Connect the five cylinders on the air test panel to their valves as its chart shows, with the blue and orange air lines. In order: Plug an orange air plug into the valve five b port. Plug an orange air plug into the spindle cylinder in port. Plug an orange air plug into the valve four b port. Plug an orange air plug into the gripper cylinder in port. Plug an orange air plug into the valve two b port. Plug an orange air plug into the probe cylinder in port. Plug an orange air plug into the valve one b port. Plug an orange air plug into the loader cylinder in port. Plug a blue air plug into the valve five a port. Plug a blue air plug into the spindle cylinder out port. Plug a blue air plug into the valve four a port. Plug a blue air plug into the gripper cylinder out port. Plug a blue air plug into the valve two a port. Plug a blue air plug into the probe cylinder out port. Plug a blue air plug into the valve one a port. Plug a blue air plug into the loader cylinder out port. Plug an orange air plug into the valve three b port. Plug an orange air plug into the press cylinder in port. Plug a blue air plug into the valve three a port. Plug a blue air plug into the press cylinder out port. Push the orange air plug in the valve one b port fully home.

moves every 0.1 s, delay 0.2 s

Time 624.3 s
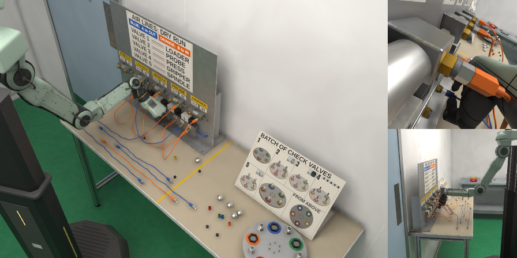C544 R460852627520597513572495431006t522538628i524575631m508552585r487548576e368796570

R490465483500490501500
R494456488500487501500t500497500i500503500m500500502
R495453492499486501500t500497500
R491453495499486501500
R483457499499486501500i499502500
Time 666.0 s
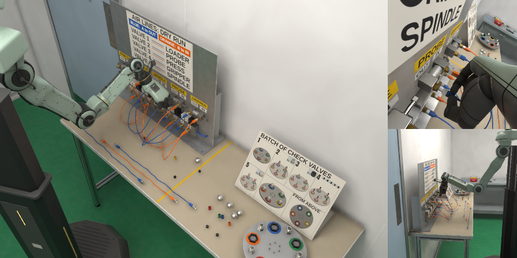C544 R463822624509598520574507433000t522542629i524567632m509554576r487552568e376793572

R502500502
R503500504501500499500
R504500506
R504500506
R504499507
R505499508
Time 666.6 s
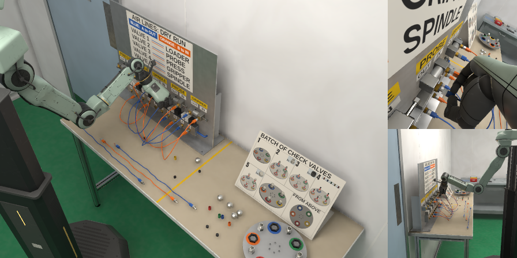C544 R464822625510597520574507433000t521542629i524567632m509554576r487552568e376792572

R506499509
R506499510
R506499510
R507498510
R500501501500500500500
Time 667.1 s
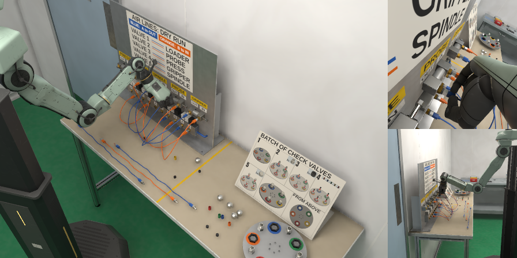C544 R465822626510597520574507433000t520542629i524567632m509554576r487552568e378791574

hold
hold
hold
hold
hold
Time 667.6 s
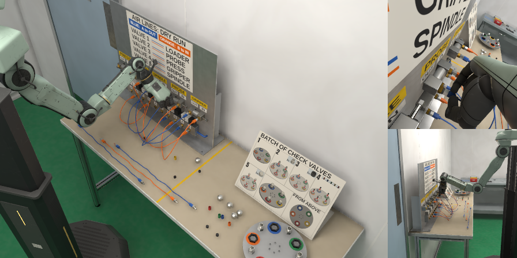C544 R465822626510597520574507433000t520542629i524567632m509554576r487552568e377792573

R500500501
R499500500
hold
hold
Rt502510495i502490494
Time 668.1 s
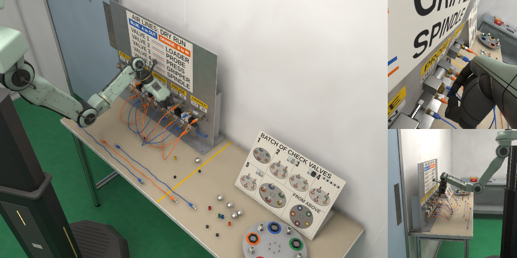C544 R465822626510597520574507433000t520542629i524567632m509554576r487552568e377792573

Rt499500500i500499500
Rt500499500i500501500
Rt500499500
R499501500t500499500i500501500
Rt500498500i500501500
Rt500494500i499505500m500500501r500500501
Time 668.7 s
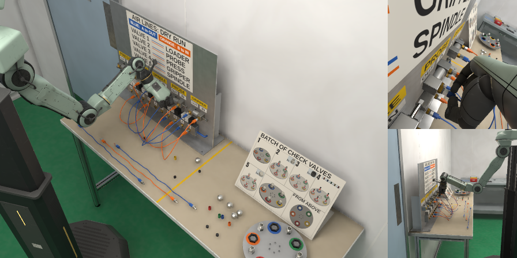C544 R465822626509597520574507433001t520541629i524569632m509554576r487552568e377792573

Rt501495500i499508499m500499506r500498505
Rt502498500m500499507r500499506
Rt502501500i500502499m500500507r500499506
R497496496t501502500i500499500m499500507r500499506
R492491491i500498500m499500507r500498505
R488487488500498500500t500501500
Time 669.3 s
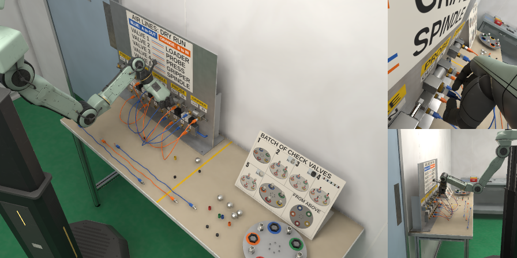C544 R465822626509597520574507433009t522537629i523576631m509553582r487550574e377792573

R487484487500494500500r500499502
R485486486500490500500
R481492486501486499500
R478499486501483499500t500497500i500503500
R477504486501482499500
